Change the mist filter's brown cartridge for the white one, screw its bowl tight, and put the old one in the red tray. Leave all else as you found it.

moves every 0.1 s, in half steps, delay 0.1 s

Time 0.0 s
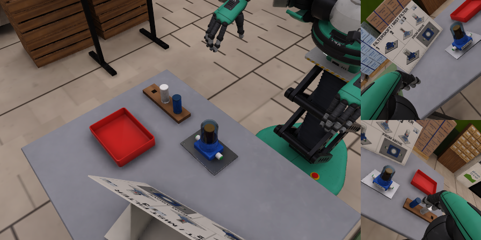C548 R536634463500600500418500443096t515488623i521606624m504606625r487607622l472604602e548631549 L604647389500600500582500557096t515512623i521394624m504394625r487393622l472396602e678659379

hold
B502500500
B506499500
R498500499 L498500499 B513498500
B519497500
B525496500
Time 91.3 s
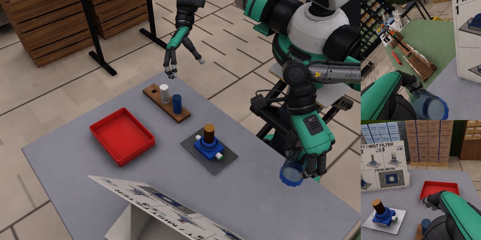C548 R502652453537577447418500443096t515488623i521606624m504606625r487607622l472604602e531630573 L568647351500600501458500591047t514487624i524425625m506426625r490457556l478458550e641595363

L501500498
hold
hold
hold
Ri501500500r500494501l500499500
Ri502500500m501500500r500467498l502482507
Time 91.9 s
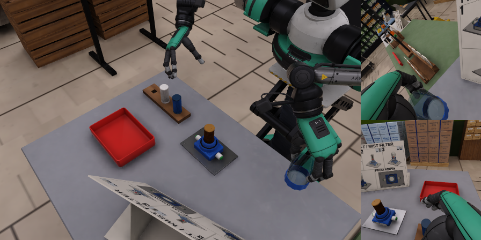C548 R502652453537577447418500443096t515488623i521606624m504606625r487607622l472604602e531630573 L569646349501600500457500590047t514487624i524425625m506426625r490457556l478458550e643596362

Rm502500500r502438474l505451500
Ri502500500r502444453l507437475
Rr503468451l505455452
Rr502493471l503483461
Rr500499491l500500480
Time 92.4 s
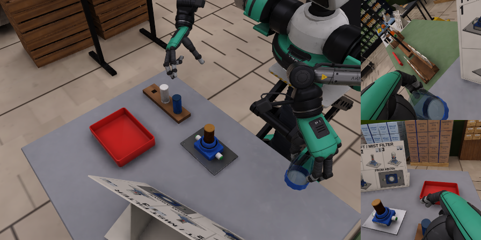C548 R502652453537577447418500443096t515488623i524605624m506606625r490540574l478537571e531630573 L569646349501600500457500590047t514487624i524425625m506426625r490457556l478458550e643596362

Rr500500498l501500497
R502500491t500505501i500492501m500495500r500500496l501500496
R502500473t500510501i500486501m500489500
R504500456t500511501i500486501m500488500
R506502441t500513500i500489500m500488500
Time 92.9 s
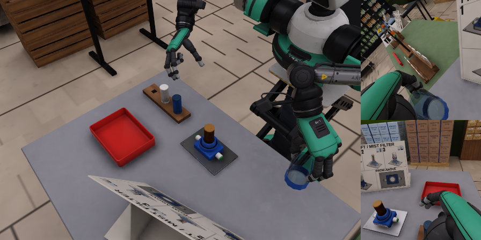C548 R502652450537577447418500443087t515495624i524594626m506599625r490540567l479539560e528632571 L569646349501600500457500590047t514487624i524425625m506426625r490457556l478458550e643596362

R507502434t500507500i500496500m500490500
R508502430t500506500i500497500m500495500
R508500430t500504500m500499500
R510504429t500511500i500495500m500497500r500501498l500501499 Lt506454485
R511510427t500502500i500500499m500499500r500501500l500501500
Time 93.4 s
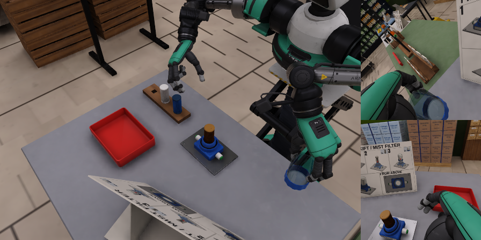C548 R505653432537577447418500442066t515506624i524587626m506588625r490540566l479539559e515645554 L569646349501600500457500590047t514487624i524425625m506426625r490457556l478458550e643596363

R514518430
R516526434i500502500r500500501l500500501
R519530442
R521532449
R517532459
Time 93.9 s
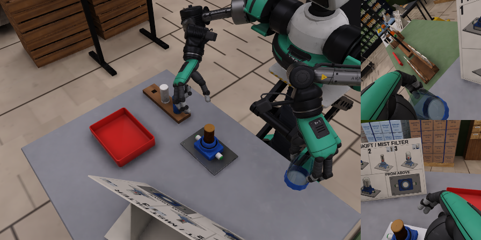C548 R509659414537577448418500442064t515508624i524587625m506587625r490540566l479539560e509653535 L569646349501600500457500590047t516487624i524425625m506426625r490457556l478458550e643596363

R512524471
R506510487
hold
hold
hold
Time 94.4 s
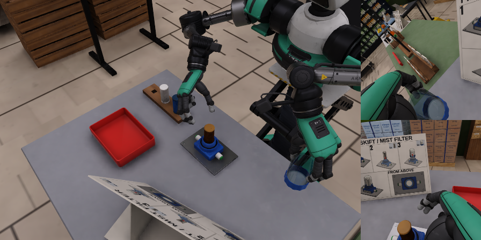C548 R511663409537577447418500443064t515507624i524587625m506587625r490540566l479539560e509656529 L569646349501600500457500590047t516487624i524425625m506426625r490457556l478458550e643596362

R500500500
hold
R503506497
R507514492
R513522485 Lt503454485m500522492
R517528480
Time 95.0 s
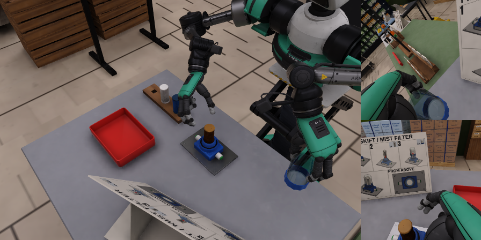C548 R512665408537577447418500443064t515507624i524587625m506587625r490540566l479539560e509657529 L569646349501600500457500590047t516487624i524425625m506426625r490457556l478458550e643596362

R520532477
R518530476
R514526481
R511520488
R505510494
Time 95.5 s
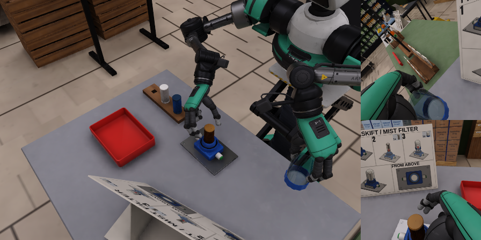C548 R516673402537577447418500443064t515507624i524587625m506587625r490540566l479539560e510661524 L569647349501600500457500590047t515487624i524425625m506426625r490457556l478458550e643596362

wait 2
Rt500503500i500498500m500498500
Rt500505500i500495500m500495500
Rt500505500
Rt500505500i500495500m501495500
Rt500504500i500495500m501495500
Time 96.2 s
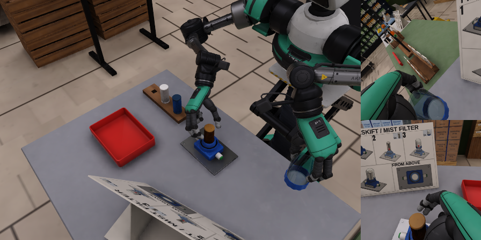C548 R517674402537577447418500443056t515512624i524582625m506583625r490540566l479539560e510662523 L569646349501600500457500590047t515487624i524425625m506426625r490457556l478458550e643596362

Rt500504500i500495500m500495500
Rt500504500i500495500m500495500
Rt500504500i500495500m500495500
Rt500504500i500495500m500495500
Rt500504500i500495500m500495500
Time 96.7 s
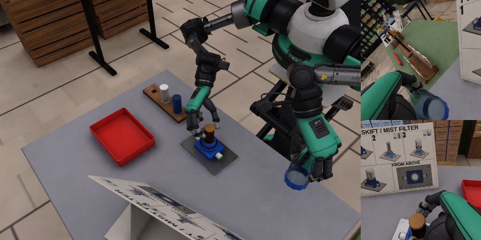C548 R517674402537577447418500443042t515518624i524575625m506575625r490540566l479539560e510662523 L569646349501600500457500590047t515487624i524425625m506426625r490457556l478458550e643596362

Rt500504500i500495500m500495500
Rt500504500i500495500m500495500
Rt500504500i500495500m500495500
Rt500504500i500495500m500495500
Rt499501500i500494500m500495500
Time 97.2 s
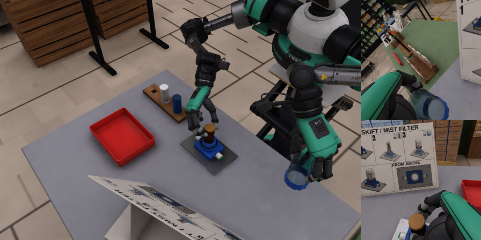C548 R517674402537577447418500443030t515523624i524567626m506568626r490540566l479539560e510662523 L569646349501600500457500590047t515487624i524425625m506426625r490457556l478458550e643596362

Rt500507499i499497499m500497499r500500499
Rt502525492i498490496m499490495r500500497l500500498
Rt504540483i497483493m499483491
Rt505543480i497479492m499480490r500500497l501500497
Ri497478492m499479490r500500497
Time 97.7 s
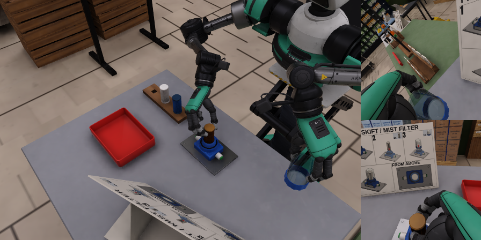C548 R517674402537577447418500443025t515526624i523566625m506567625r490540564l479539558e510662523 L569647349501600500457500590047t515487624i524425625m506426625r490457556l478458550e643596362

Rt505541481m499478490r500500497l501501498
Ri498477491r500500497l500500498
Rr500500497l500500498
hold
Rr500501497l500501498
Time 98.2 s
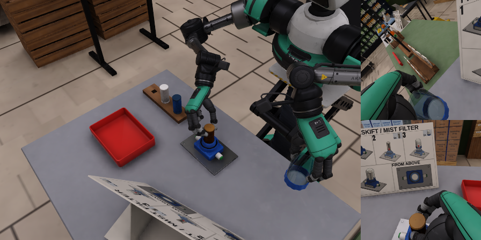C548 R517674402537577447418500443025t515526624i524566625m506566625r490540560l479540554e510662523 L569646349501600500457500590047t515487624i524425625m506426625r490457556l478458550e643596362

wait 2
Rr499501498l500501498
R501498498
R501494498
R501492498r500502499
R500492500
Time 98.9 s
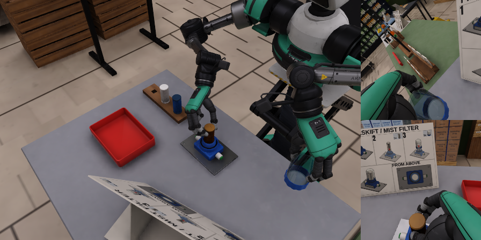C548 R517673402537577447418500443025t515526624i524566625m506566625r490542556l478542551e510661523 L569646349501600500457500590047t515487624i524425625m506426625r490457556l478458550e643596362

R500492500
R500492500
R500492500
R500492500
R500492500
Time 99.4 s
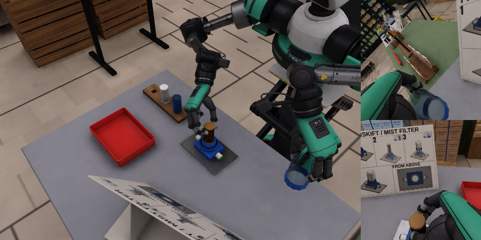C548 R517671402537577447418500443025t515526624i524566625m506566625r490543555l478542551e510661523 L569646349501600500457500590047t515487624i524425625m506426625r490457556l478458550e643596362

hold
hold
hold
R500484500
R501468498
R501460498
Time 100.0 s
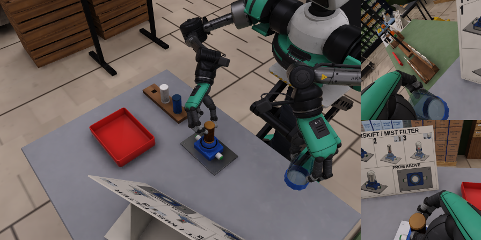C548 R517670402537577447418500443025t515526624i524566625m506566625r490543555l478542551e509660522 L569647349501600500457500590047t515487624i524425625m506426625r490457556l478458550e643596362

R498462499
R486466504505500504500
R469472508512500508500
R455478509518500513500
R448482508525500517500
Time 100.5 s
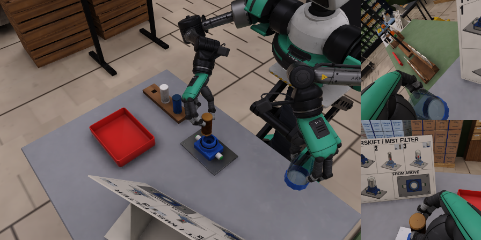C548 R514661402535580450418500443025t515526624i524566625m506566625r490543555l478542551e507655519 L569646349501600500457500590047t515487624i524425625m506426625r490457556l478458550e643596362

R447490506528498519500
R444496506530498521500
R441500507528498522500
R438502507528498522500
R438502510528498522500
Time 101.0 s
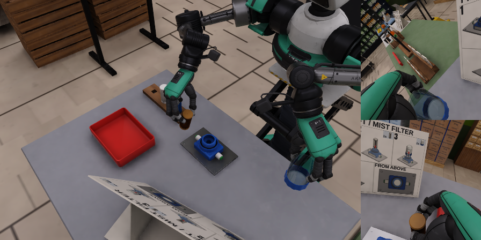C548 R498659404520594472419499441025t515526624i524566625m506566625r490543555l478542551e505646512 L569647349501600500457500590047t515487624i524425625m506426625r490457556l478458550e643596362

R440502511528498522500
R440502508528498522500
R441504507530498521500
R442504505530500521500
R444506506528500522500
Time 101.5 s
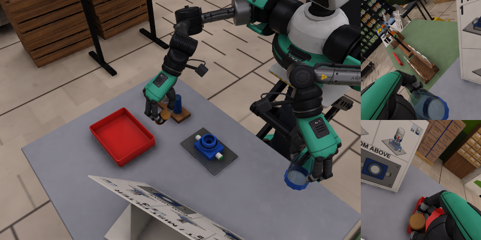C548 R481660407501600498421499439025t515526624i524565625m506566625r490543555l478542551e505638505 L569646349501600500457500590047t515487624i524425625m506426625r490457556l478458550e643596362

R445506505528498522500
R445506505528498522500 Lt505454484
R445506505528498522500
R447508506528498522500
R447512506528496522500
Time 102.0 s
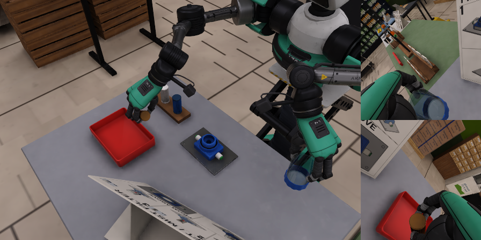C548 R465662410481595524421500438025t515526624i524565625m506566625r490543555l478542551e507632496 L569646349501600500457500590047t515487624i524425625m506426625r490457556l478458550e643596363

R451520505528496522500
R455534503526498522500
R459548501523498520500e512502471
R462562501521498518500
R466566499520496517500e514508469
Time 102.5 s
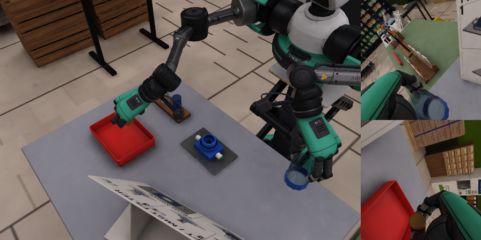C548 R451669411463581546423501437025t515526624i524565625m506566625r490543555l478542551e510632487 L569646349501600500457500590047t515487624i524425625m506426625r490457556l478458550e643596362

R477572499514496512500
R484566500505498507500
R496560502500500503500
R502550504
R503534503
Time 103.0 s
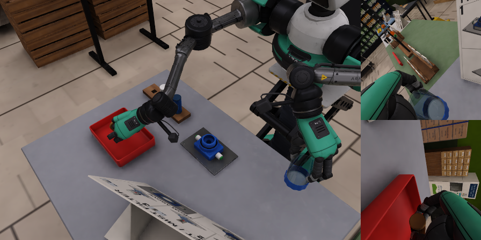C548 R445686411455572553424500435025t515526624i524565625m506566625r490543555l478542551e513637481 L569647349501600500457500590047t515487624i524425625m506426625r490457556l478458550e643596362

R503522503
R503514500
R500510500
R500506500
hold
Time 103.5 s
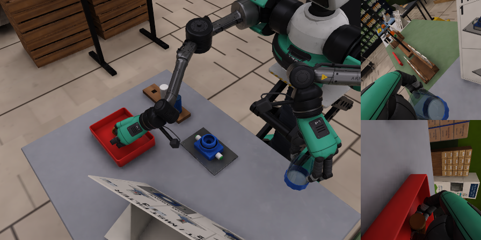C548 R445692412455572553424500435025t515526624i524565625m506566625r490543555l478542551e513639481 L569646349501600500457500590047t515487624i524425625m506426625r490457556l478458550e643596362

hold
hold
Rt502522493i498488496m500489496
Rt500501500i500499500m500499500
Rt500499500i500501500m500501500
Rt500499500i500502500m500502500
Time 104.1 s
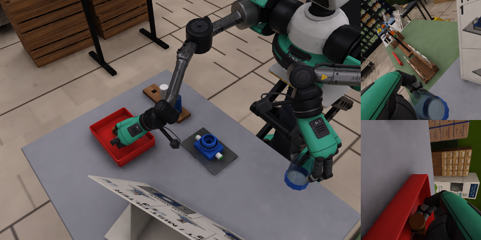C548 R445692412455572553424500435027t515524624i525566625m506567625r490543555l478542551e513639481 L569647349501600500457500590047t515487624i524425625m506426625r490457556l478458550e643596362

Rt500499500i500502500m500502500
Rt500499500i500503500m500502500
Rt500492500i500508500m500508500r500498504l500500502
Rt500488500i499513500m500513500l500499503
Rt500487500i499514500m500514500r500498507l501497504
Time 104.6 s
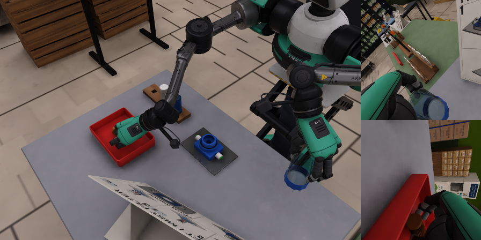C548 R445692412455572553424500435039t515519624i525573625m506573625r490542557l478541552e513640481 L569646349501600500457500590047t515487624i524425625m506426625r490457556l478458550e643596362

Rt500492500m500509500r500500504l501498505
Ri500504500r500500503l500500503
Rr500500502l500500503
Rr500500502
Rr500500502l500500502
Rr500500502
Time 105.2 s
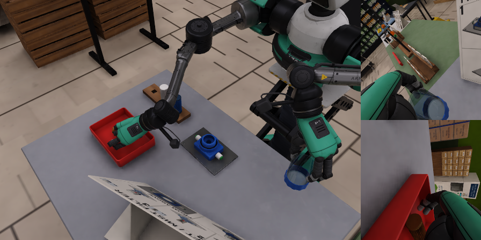C548 R445692412455572553424500435061t515509624i524584626m506585625r490541564l478539558e513639481 L569646349501600500457500590047t515487624i524425625m506426625r490457556l478458550e643596362

Rl500500501
Rr500499501
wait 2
R501478498t500498500i500502500m500502500
R501456498
R502438501
R503434505498500499500
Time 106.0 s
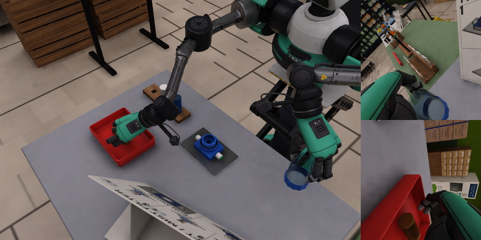C548 R445686411455572553424500435064t515507624i524586626m506586625r490540566l478539559e513637481 L569647349501600500457500590047t515487624i524425625m506426625r490457556l478458550e643596362

R505430512494500495500
R507430522488502489500
R508434534480502483500
R510440540476502479500
R510448549472502478500
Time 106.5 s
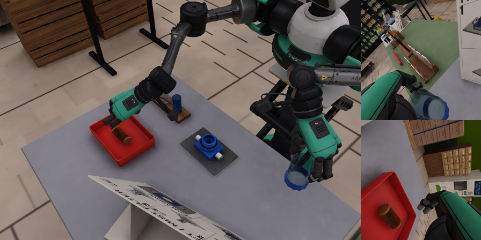C548 R447669417462581545423500436064t515507624i524586626m506586625r490540566l478539559e508629491 L569647349501600500457500590047t515487624i524425625m506426625r490457556l478458550e643596362

R512456553472502478500
R512470556472502478500
R514482557470502476500
R515492561470504476500
R517498563472504478500
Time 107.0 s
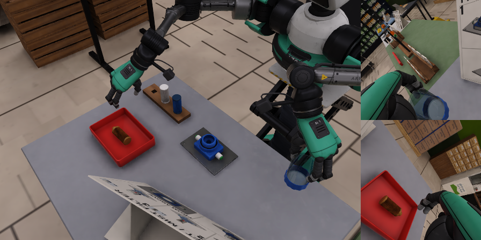C548 R451661430481596522422498437064t515507624i524586626m506586625r490540566l478539559e504627514 L569647349501600500457500590047t515487624i524425625m506426625r490457556l478458550e643596362

R515500561472502478500
R515502561470502476500
R514500560470502476500
R514498560470502476500
R517498560472502478500
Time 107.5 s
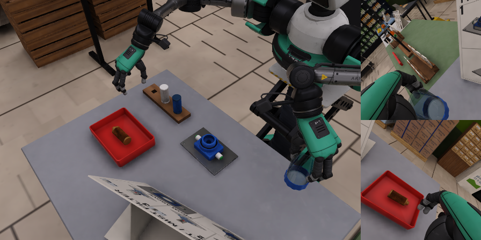C548 R456661445500600496421498439064t515507624i524586626m506586625r490540566l478539559e507631537 L569646349501600500457500590047t515487624i524425625m506426625r490457556l478458550e643596362

R518502561472502478500
R518502561470502476500
R518502561470502476500
R518502561472502478500
R518504561472502478500
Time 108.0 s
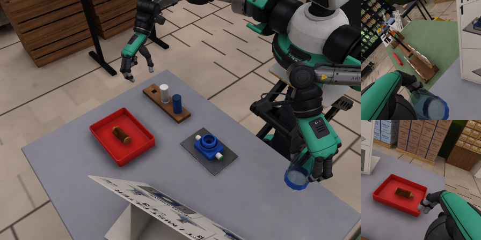C548 R461661461520593470419498441064t515507624i524586626m506586625r490540566l478539559e516634557 L569646349501600500457500590047t515487624i524425625m507426625r490457556l478458550e643596362

R520510550472502478500
R525516535473502479500
R529524515479502484500
R533534499485500490500
R533540489491500492500
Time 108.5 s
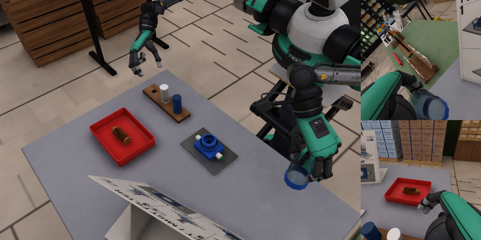C548 R468665469534580450418499443064t515507624i524586626m506586625r490540566l478539559e527633570 L569646349501600500457500590047t515487624i524425625m507426625r490457556l478458550e643596362

R530538487494500495500
R518522492
R507508498498500499500
hold
hold
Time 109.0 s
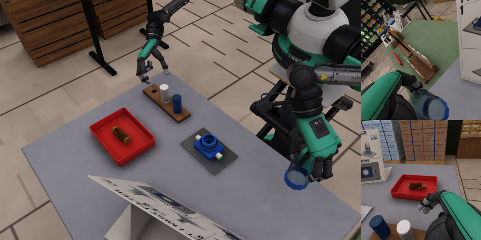C548 R473671467537576447418500443064t515507624i524586626m506586625r490540566l478539559e529633572 L569646349501600500457500590047t515487624i524425625m507426625r490457556l478458550e643596362

R504506495
R509514489
R514524481
R518530476
R518534473
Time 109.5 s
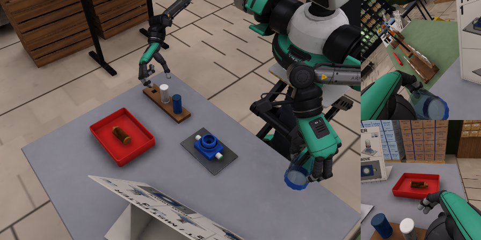C548 R475675464537576447418500443064t515507624i524586626m506586625r490540566l478539559e529633572 L569646349501600500457500590047t515487624i524425625m507426625r490457556l478458550e643596362

R515532476
R513524482
R509518487
hold
R501502498
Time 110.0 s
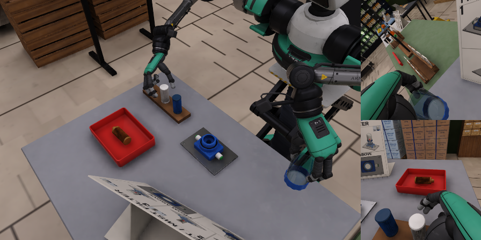C548 R479682459537576447418500443064t515507624i524586626m506586625r490540566l478539559e527635570 L569646349501600500457500590047t515487624i524425625m507426625r490457556l478458550e643596362

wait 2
Rt500505500i500496500m500495500
hold
Rt500505500i500495500m500495500
Rt500505500i500495500m500495500
Rt500504500i500495500m500495500
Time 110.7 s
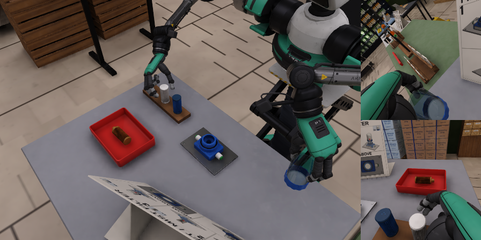C548 R479682459537576447418500443056t515511624i524582626m506582625r490540566l478539559e527635569 L569646349501600500457500590047t515487624i524425625m507426625r490457556l478458550e643596362

Rt500504500i500495500m500495500
Rt500504500i500495500m500495500
Rt500504500i500495500m500495500
Rt500504500i500494500m500495500
Rt500504500i500494500m500495500
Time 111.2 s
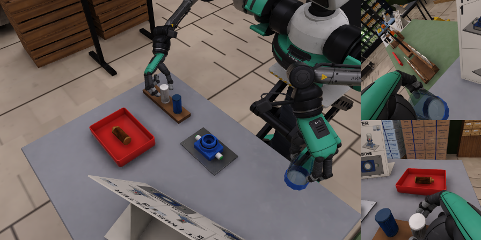C548 R479682459537576447418500443042t515517624i524574626m506574625r490540566l478539559e527635569 L569646349501600500457500590047t515487624i524425625m507426625r490457556l478458550e643596362

Rt500504500i500494500m500495500
Rt500504500i500494500m500495500
Rt500504500i500494500m500495500
Rt500505500i500494500m500495500
Rt500502500i500499500m500499500
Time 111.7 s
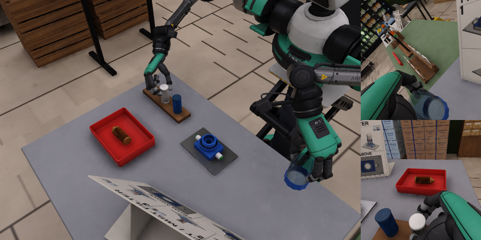C548 R479682459537576447418500443029t515522625i524566626m506567625r490540566l478539559e527635569 L569646349501600500457500590047t515487624i524425625m507426625r490457556l478458550e643596362

Rt501518495i498492497m500493497r500500499l501500499
Rt503534488i497484494m499486493r500500497l501500497
Rt505544480i497478491m499480490
Rt505542481r500500497
Rt505542481i496477491m499478490r500500497l500500498
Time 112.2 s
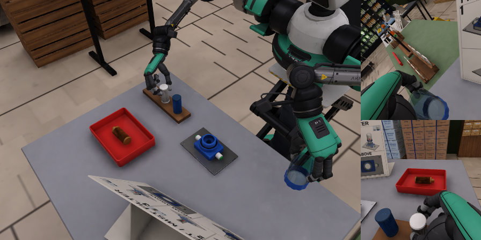C548 R479682459537576447418500443025t515525624i524564625m506566625r490540563l479539557e527635569 L569646349501600500457500590047t515487624i524425625m507426625r490457556l478458550e643596362

Rl501500498
Rr500500497l501501498
Rr500500497l500501498
hold
Rt503542480m500479490r500501497l500500498
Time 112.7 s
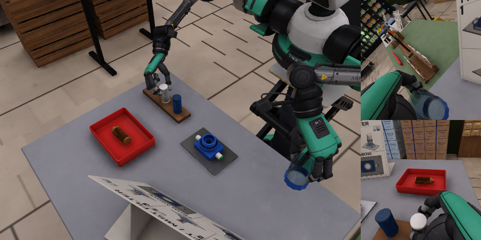C548 R479682459537576447418500443024t516525624i522564625m506565625r490540559l479540554e527635569 L569646349501600500457500590047t515487624i524425625m507426625r490457556l478458550e643596362

hold
Rl500501498
R500494500
R501486498r499501499
R501478498
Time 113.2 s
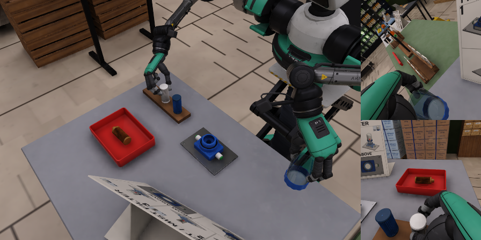C548 R479681459537576447418500443025t516525624i522564625m508565625r490541557l478541551e527635570 L569646349501600500457500590047t515487624i524425625m507426625r490457556l478458550e643596362

R502476501
R500476503t504543480i499477491r500502499l500501500
R500478503
R500472503
R500460503i496480492
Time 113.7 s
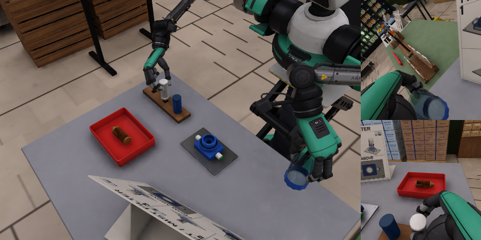C548 R479675459537576447418500443024t515525624i525562625m509565625r490543556l478542551e527634570 L569646349501600500457500590047t515487624i524425625m507426625r490457556l478458550e643596362

R500448500
R504442495
R509440487
R515444476t507543480i495481492m496477489
R523454467
